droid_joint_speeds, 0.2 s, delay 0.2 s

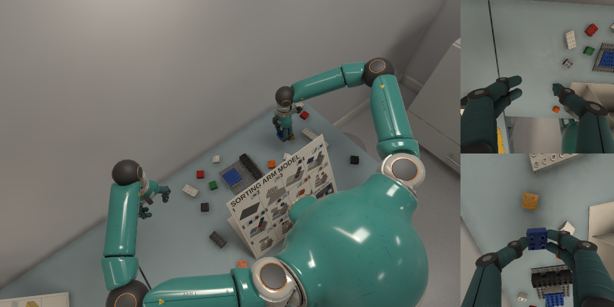R joints 110 65 -103 100 -78 67 63, 494 -216 893, 0 0 -100, -99 16 0, 25, tips 0 -21 145, 12 21 146, -12 21 146. L joints 99 88 -66 99 -75 99 -55, 464 365 1061, 0 0 -100, -1 -100 0, 49, tips 0 34 145, 12 -32 146, -12 -32 146. Torso joints 453. Base. Camera 4 304 1932, 46 -24 -86, -59 -80 -9

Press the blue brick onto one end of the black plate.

[0.04, -0.54, 0.08, -0.38, 0.08, 0.07, 0.06, 0.92, 0.000, 0.000, 0.000, 0.000, 0.000, 0.000, 0.000, 0.000, 0.000, 0.00, 0.00, 0.00, 0.01, 0.00, 0.00, 0.00, 0.61, 0.000, 0.000, 0.000, 0.000, 0.000, 0.000, 0.000, 0.000, 0.000, 0.001, 0.000, 0.000, 0.00]
